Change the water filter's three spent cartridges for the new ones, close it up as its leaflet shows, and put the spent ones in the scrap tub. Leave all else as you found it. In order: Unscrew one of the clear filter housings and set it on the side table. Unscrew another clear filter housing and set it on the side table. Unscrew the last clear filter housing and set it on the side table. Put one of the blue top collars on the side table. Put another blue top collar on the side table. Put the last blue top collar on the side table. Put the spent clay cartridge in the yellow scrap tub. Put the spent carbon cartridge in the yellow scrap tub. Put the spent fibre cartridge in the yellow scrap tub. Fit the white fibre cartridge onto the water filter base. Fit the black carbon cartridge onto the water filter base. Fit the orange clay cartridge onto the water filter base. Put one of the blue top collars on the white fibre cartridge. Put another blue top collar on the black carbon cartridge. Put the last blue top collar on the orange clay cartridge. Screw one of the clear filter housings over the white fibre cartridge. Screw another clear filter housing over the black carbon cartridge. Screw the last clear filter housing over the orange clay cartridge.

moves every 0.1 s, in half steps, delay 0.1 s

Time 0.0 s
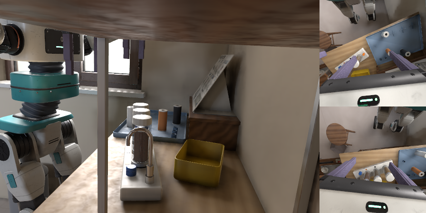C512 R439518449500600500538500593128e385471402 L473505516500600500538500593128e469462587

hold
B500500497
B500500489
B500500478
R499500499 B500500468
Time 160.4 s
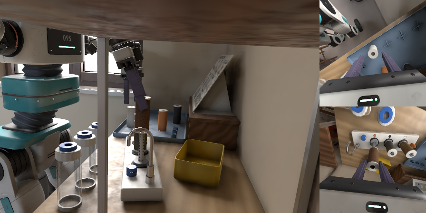C512 R491536424537593500500500600043e416468368 L468561548500600499553501585070e437491617

R517474500
R527488498
R544496501e524494521
R561498501
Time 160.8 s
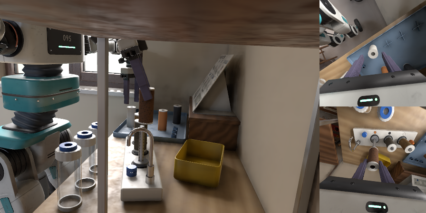C512 R493531424537593500501500600043e417466370 L468561548500600499553501585070e437491617

R579500500
R591504500
R593504497
R590506497e548512551
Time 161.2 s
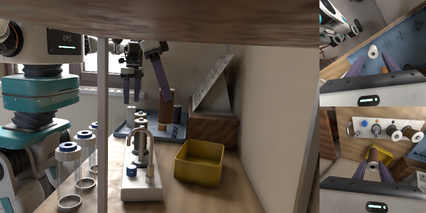C512 R511531424536593500501500600043e427467378 L468561548500600499553500585070e437491617

R578514498
R564524501
R548540500
R534554497
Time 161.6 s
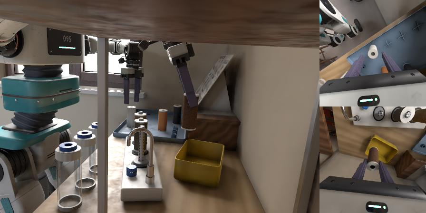C512 R528534424537593500500500600043e437471388 L468561548500600499553500585070e437492617

R517572497
R507584499e511536500
R501592499
R500592500
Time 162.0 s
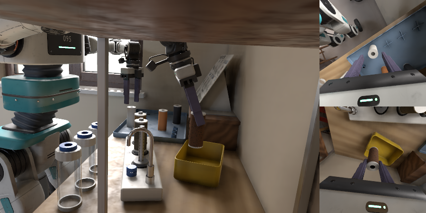C512 R532550423537593500501500600043e440479390 L468561548500600499553501585070e437491617

R497586500e507536504
R499568501
R499548501
R497534500
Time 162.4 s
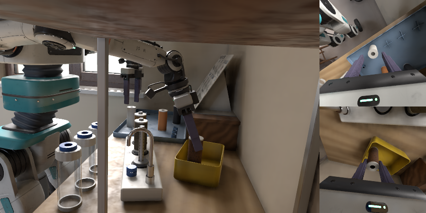C512 R532568424537593500501500600043e442487391 L468561548500600499553500585070e437492617

R500522500
R500514500
R500506500
hold
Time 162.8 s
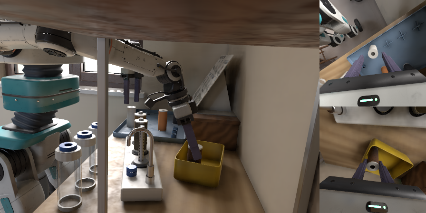C512 R532574424537593500501500600043e442491391 L468561548500600499553500585070e437491617

hold
R500504500499500501514
R500504500499500501511
hold
hold
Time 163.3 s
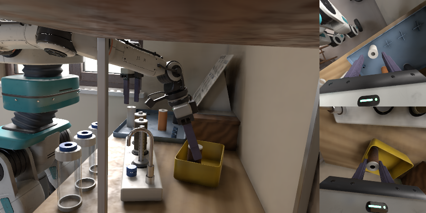C512 R532574424537593500501500600043e443491392 L468561548500600499553501585070e437491617

hold
hold
hold
hold
R501490499
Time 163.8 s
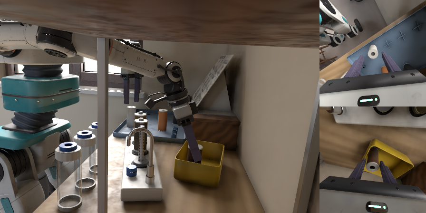C512 R532574424537593499501500600054e443491392 L468561548500600499553501585070e437491617

R501480499
R500466500
R499454501
R500438500
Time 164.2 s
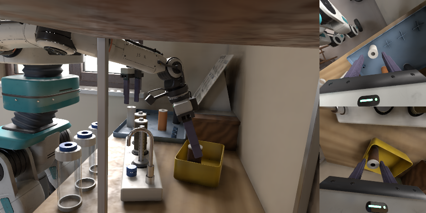C512 R532572423537593499501500600054e442489391 L468561548500600499553501585070e437491617

R499426499e491460494
R489424503
R479428510500500500506
R469442517
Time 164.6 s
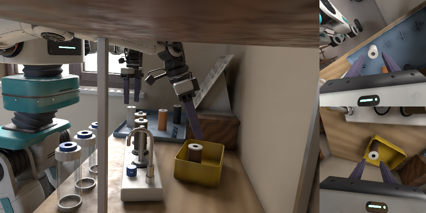C512 R531555424537593499501500600054e440481390 L468561548500600499553501585070e437492617

R460456523
R445470530e479466482
R432480537
R421492540
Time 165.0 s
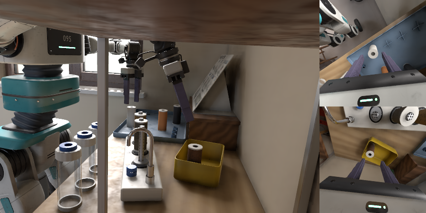C512 R523545429538593499500500600060e436474386 L468561548500600499553501585070e437491617

R415498543e477478480
R415500546
R418500546
R427504540e489484497
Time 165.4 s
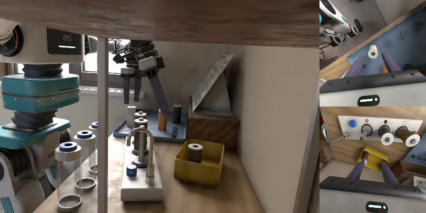C512 R505543438538592499501501600060e431469382 L468561548500600499553501585070e437491617

R441508531
R455520523
R470532516
R483546509
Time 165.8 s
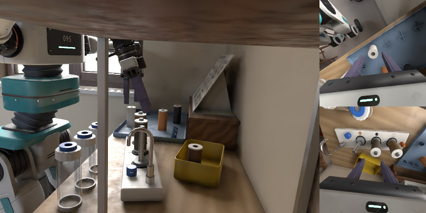C512 R491545445538593499501501600060e430467381 L468561548500600499553501585070e437492617

R493550504
R496540501e508514503
R499526501
R499514501
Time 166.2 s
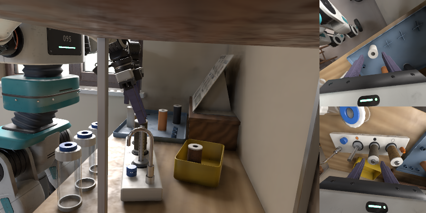C512 R489555446537593499501500600060e432470382 L468561548500600499553501585070e437491617

hold
hold
hold
R500504500
R501510499
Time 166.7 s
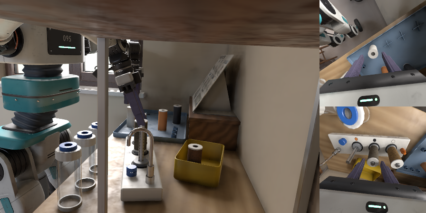C512 R489557446537593499500500600060e433471382 L468561548500600499553501585070e437491617

R501516499
R500520500
R500520500
R500514500
